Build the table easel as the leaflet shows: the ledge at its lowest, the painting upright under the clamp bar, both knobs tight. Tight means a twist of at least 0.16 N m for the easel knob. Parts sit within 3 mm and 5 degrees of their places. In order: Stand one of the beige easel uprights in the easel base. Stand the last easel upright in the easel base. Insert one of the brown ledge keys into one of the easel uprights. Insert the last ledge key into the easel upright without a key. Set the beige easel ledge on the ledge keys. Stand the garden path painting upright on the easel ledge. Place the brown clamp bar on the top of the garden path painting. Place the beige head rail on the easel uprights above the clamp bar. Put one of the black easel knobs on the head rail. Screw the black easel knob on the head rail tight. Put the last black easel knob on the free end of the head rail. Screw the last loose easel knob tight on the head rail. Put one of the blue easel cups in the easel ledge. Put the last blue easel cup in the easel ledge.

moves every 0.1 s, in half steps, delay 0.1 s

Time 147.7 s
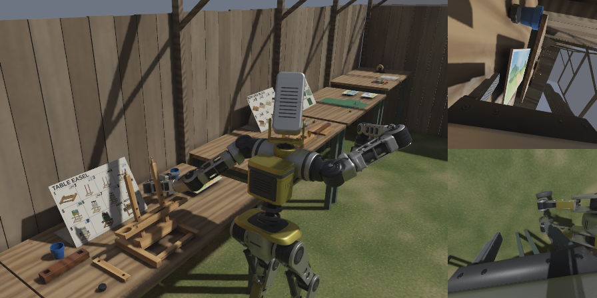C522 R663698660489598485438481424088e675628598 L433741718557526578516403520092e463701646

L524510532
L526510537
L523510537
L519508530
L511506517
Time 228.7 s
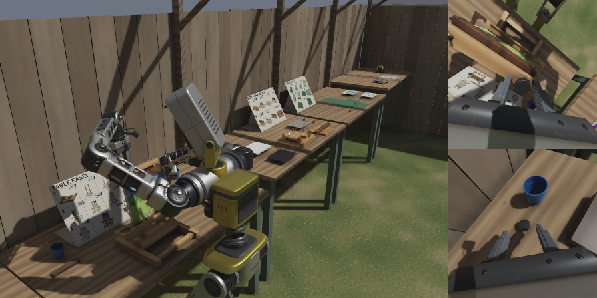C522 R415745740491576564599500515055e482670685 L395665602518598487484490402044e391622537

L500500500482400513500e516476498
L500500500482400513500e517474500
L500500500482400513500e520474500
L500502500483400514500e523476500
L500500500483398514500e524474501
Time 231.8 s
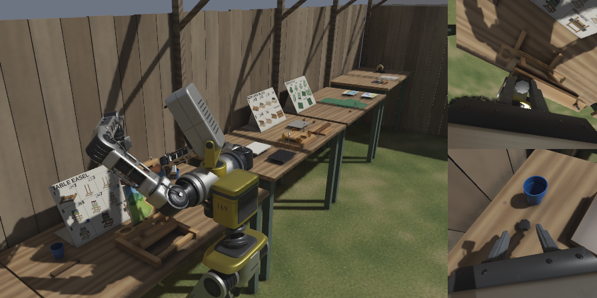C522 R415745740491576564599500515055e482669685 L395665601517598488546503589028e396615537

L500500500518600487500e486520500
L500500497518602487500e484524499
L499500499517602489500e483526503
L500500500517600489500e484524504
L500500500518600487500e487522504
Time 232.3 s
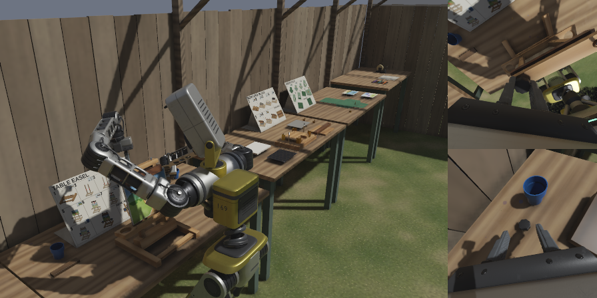C522 R415745740491576564599500515055e482669685 L394665602517598488598484511028e391622537

L500500500518602487500e487522504
L500502500518602487500e494508503
L500502500518600487500e499504501
L500502500517600489500e501500501
L499502501517602489500e497504503
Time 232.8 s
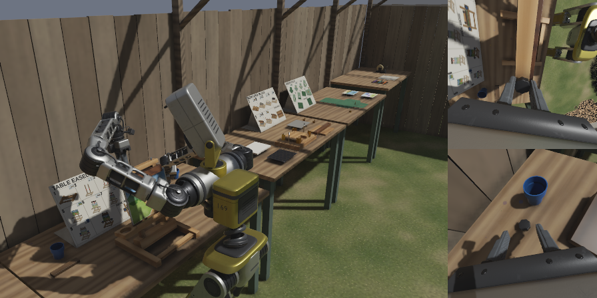C522 R415745740490576564599500515055e482670685 L395665602518598488561479423028e389626538

L500502500518602487500e500500500
L500502500518602487500e500500497
L500502500518600487500e500498500
L500500500518600487500e500502500
L500500500518602487500e500500500
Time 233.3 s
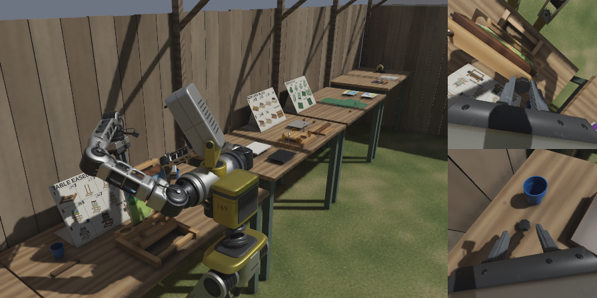C522 R415745740491576564599500515055e482669685 L395665602518598487468494405028e389626538

L500500500518602487500e496508501
L501500499518602487500e492516503
L500502500515594487500e490520504
L500502500510558493500
hold
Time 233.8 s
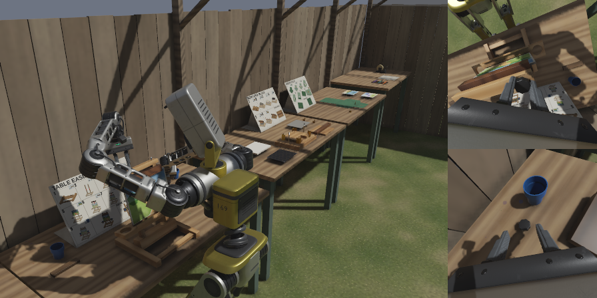C522 R415745740491576564599500515055e482669685 L395665601518598487405514472028e387629538

hold
hold
L500502500492458506517
L500502500483414511500
L500500500482398513500e513476496
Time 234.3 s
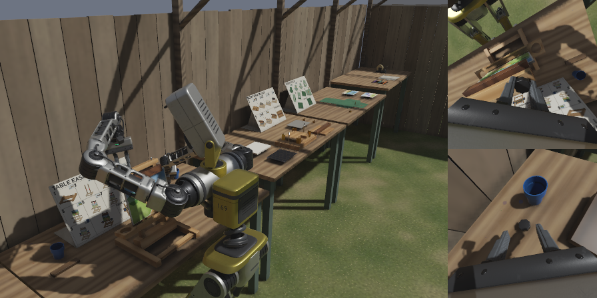C522 R415745740491576564599500515055e482669685 L395665601517598487406513468035e387629538

L500498500482398513500e514472494
L500498500482400513500e516474496
L499500501483400514500e514476497
L500500503483398514500e514476497
L503500500483398511500e517474497
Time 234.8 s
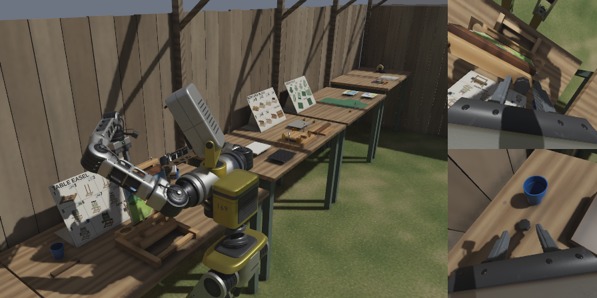C522 R415745740491576564599500515055e482670685 L395665602518598487474492404045e391623537

L500500500483400511500e517476497
L499500499482400513500e517476500
L500500500482400513500e520474500
L501500501483400514500e521474501
L500500500482400513500e523474503
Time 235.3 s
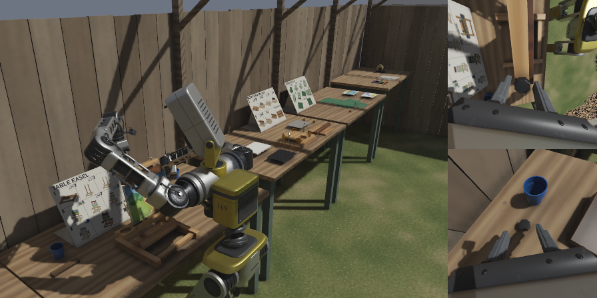C522 R415745740491576564599500515055e482669685 L395665602518598488566479428045e396615537

L500500500482398513500e524474504
L500498500482398513500e521478504
L500498500482400513500e513488501
L500500500483400514500e501498499
L500502500482400513500e496502499
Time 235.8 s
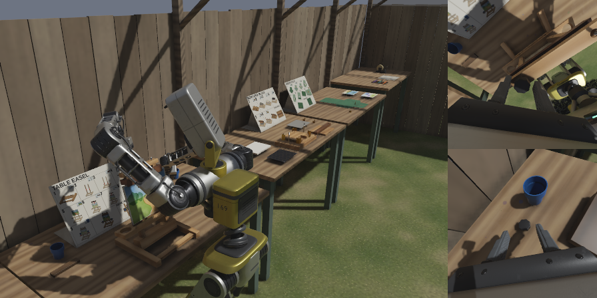C522 R415745740491576564599500515055e482669685 L394665602518598488597485518045e401610538

L500502500482400513500e501498501
L500500500482398513500e503498500
L500500500482398513500e500502500
L499500499482400513500e500500500
L500500500482400513500e500500500
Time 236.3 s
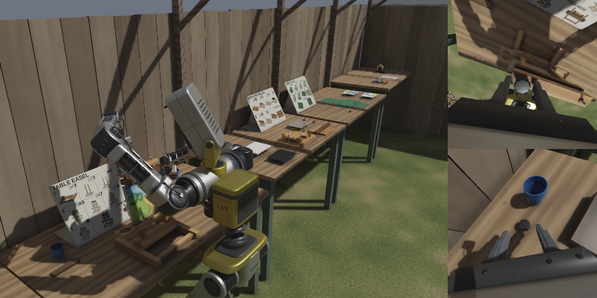C522 R415745740490576564599500515055e482669685 L395665601517598488540505592045e401610538

L500500500483406511500e496504499
L500500500490442507500e494506497
L500500500497480503500
hold
hold
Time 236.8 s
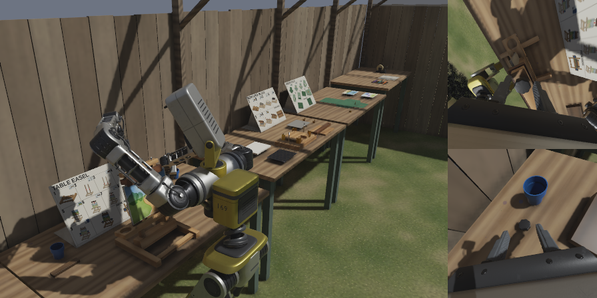C522 R415745740491576564599500515055e482669685 L395665601517598488476516596045e401610538

L500500500500502500460
L500500500500500500460
L500500500500500500472
hold
L500500500501508499500
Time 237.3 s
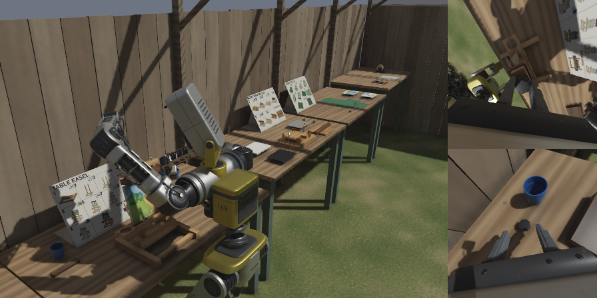C522 R415745740491576564599500515055e482669685 L395665601517598488476516596028e401610538

L500500500507540496500
L500500500513576490500
L499500499515592487500
L499500499517596489500
L500500500517596489500e483520497
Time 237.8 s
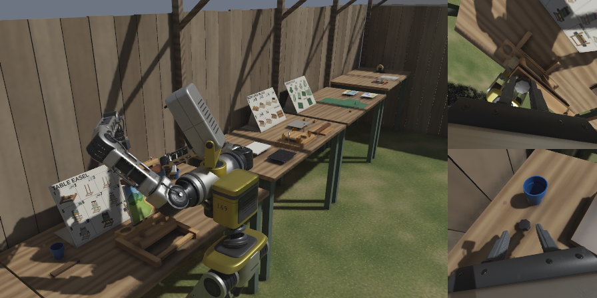C522 R415745740491576564599500515055e482669685 L395665601517598488525508597028e397614537

L500500500517596489500e486518500
L500500500517594489500
L500500500515594487500
L500500500515596487500
L501500499517592489500
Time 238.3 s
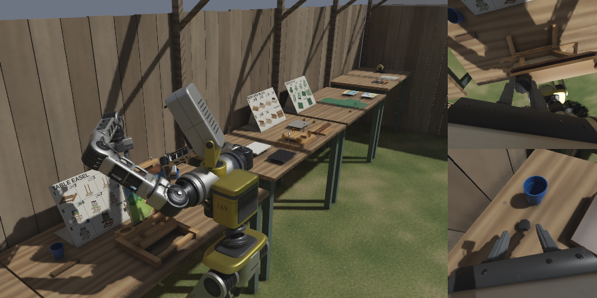C522 R415745740491576564599500515055e482669685 L394665601517598488592488538028e392621537

L501500499513570493500e493512501
L500500500508548494500e497504503
L501498501507538496500
L500498500507536496500
L500498500507536496500
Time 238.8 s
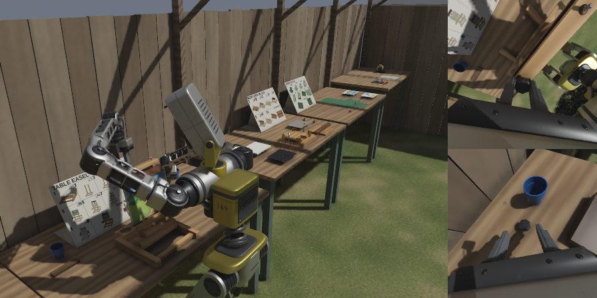C522 R415745740491576564599500515055e482669685 L395665602518598488595480477028e389625537

L500498500507536496500
L500498500507536496500e500502503
L500498500507536496500e506490500
L500498500507536496500e504492501
L500498500506536497500e500500503
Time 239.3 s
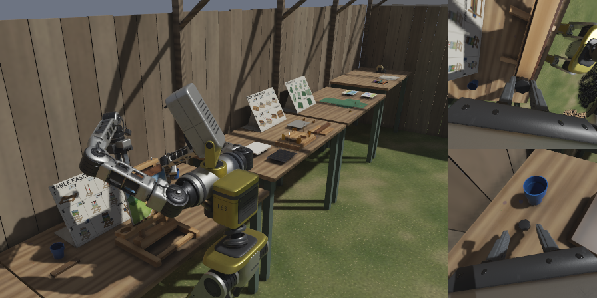C522 R415745740491576564599500515055e482669685 L395665602518598488580479444028e389626537

L499498501506536497500e497506503
L499500501507536496500e496506501
L500500500507538496500e503494497
L501500499507538496500e506490497
L500500500507536496500
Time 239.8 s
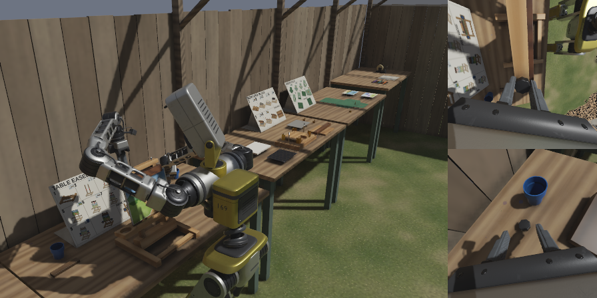C522 R415745740491576564599500515055e482669685 L395665602518598488554480418028e389626538

L500500500507536496500
L500500500507536496500
L500500500506534494500e500498500
L499500499504526496500e506490500
L500500500501518499500e506492500
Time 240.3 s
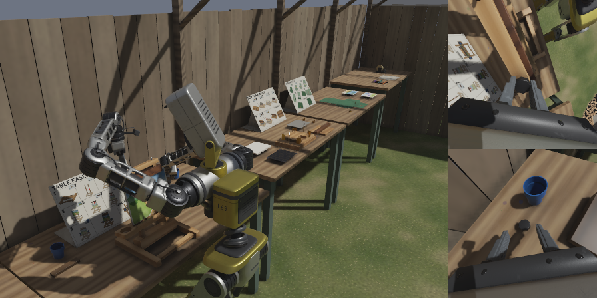C522 R415745740491576564599500515055e482669685 L395665602518598488523484404027e388627538

L500500500501514499500e501496501
R500500500 L500500500500496500500e499502499
hold
hold
hold
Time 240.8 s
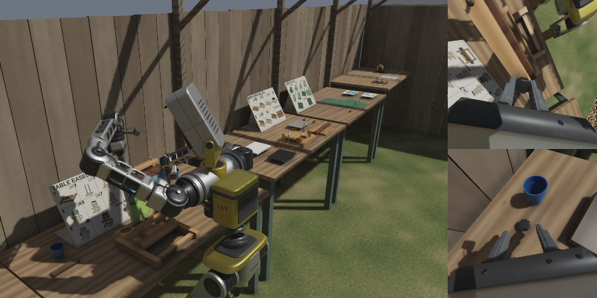C522 R415745739491576564599500515055e482670685 L395665602518598488517485403027e389626537

hold
L500500500500500500518
hold
hold
hold
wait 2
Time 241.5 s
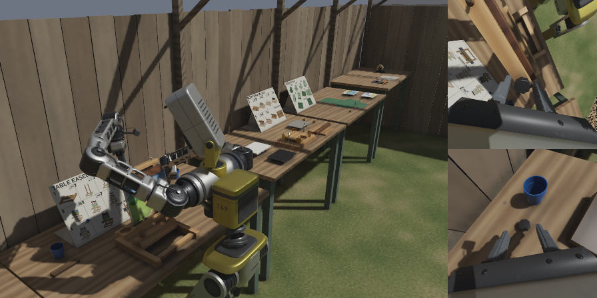C522 R415745740491576564599500515055e482670685 L395665602518598488517485403045e389626537

R501508504
R503518508
R503532517
R500538523
R497532523
